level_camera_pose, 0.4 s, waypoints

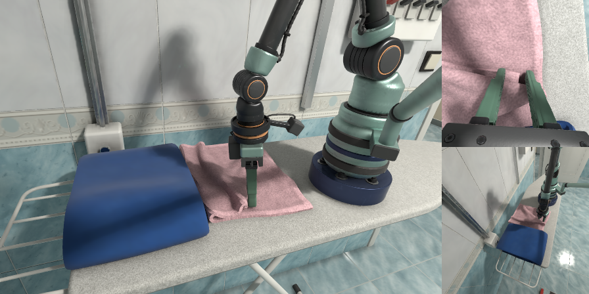R 82 341 433, 12 99 4, -4 5 -100, 32. Camera 1244, 2 47 88, 100 -5 0
R520585358512599504496505400032

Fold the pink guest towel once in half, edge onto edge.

R518585358512599505496505400032
